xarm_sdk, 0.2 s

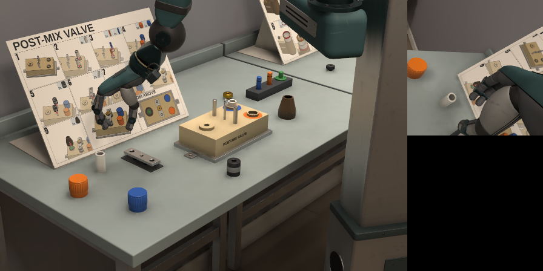R 281 501 107, 0 -1 -100, 43 90 -1, 38, tips 15 21 124, 21 73 125, 4 73 125. Base. Camera -1076 645 731, 87 -22 -43, -24 -97 1
arm.set_servo_cartesian([281.2, 501.4, 107.4, -179.4, 0.2, 154.8])
arm.set_gripper_position(333)
arm.move_thumb(14.8, 20.6, 124.1)
arm.move_index(20.9, 73.3, 125.4)
arm.move_middle(3.9, 73.2, 125.0)
base.move(0.0, 0.0, 0.0)

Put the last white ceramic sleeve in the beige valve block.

arm.set_servo_cartesian([270.0, 533.7, 99.6, -180.0, 0.1, 156.8])
arm.set_gripper_position(331)
arm.move_thumb(14.8, 20.5, 124.1)
arm.move_index(21.1, 72.7, 125.9)
arm.move_middle(3.9, 73.3, 124.9)
base.move(0.2, 0.0, 0.0)
